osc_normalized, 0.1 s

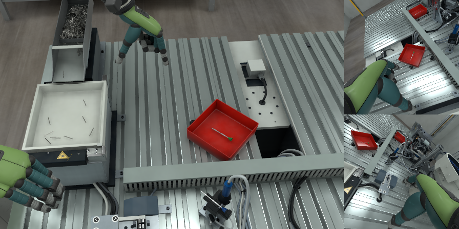R 524 0 270, 0 0 -100, 91 41 0, 96, tips 15 -12 123, 21 106 124, 4 106 125, -13 107 122, -28 104 102. L 501 396 251, -1 -28 -96, -74 -64 19, 72, tips 15 12 123, 15 -105 124, 6 -44 75, -10 -40 66, -21 -39 60. Camera 881 -93 806, -32 53 -78, 85 52 0

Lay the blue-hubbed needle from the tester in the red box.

[0.000, 0.000, 0.000, 0.000, 0.000, 0.000, -1.00, 0.000, 0.000, 0.000, 0.000, 0.000, 0.000, 0.000, 0.000, 0.000, 0.000, 0.000, 0.000, 0.000, 0.000, 0.000, 0.051, -0.062, -0.006, 0.003, 0.001, 0.029, -0.49, 0.000, 0.000, 0.000, 0.000, 0.000, 0.000, 0.000, 0.000, 0.000, 0.000, 0.000, 0.000, 0.000, 0.000, 0.000]
